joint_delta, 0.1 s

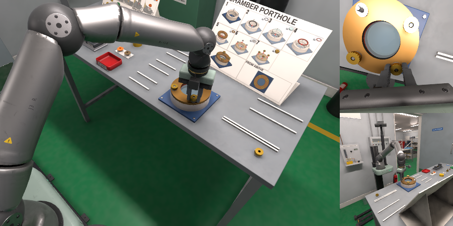R joints -24 51 -49 78 39 69 130, 650 -45 72, 0 0 -100, 37 -93 0, 25. Torso joints 506. Base. Camera 174 -328 621, 50 41 -76, 66 -75 2

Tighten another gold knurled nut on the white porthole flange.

R500500500500500500498487
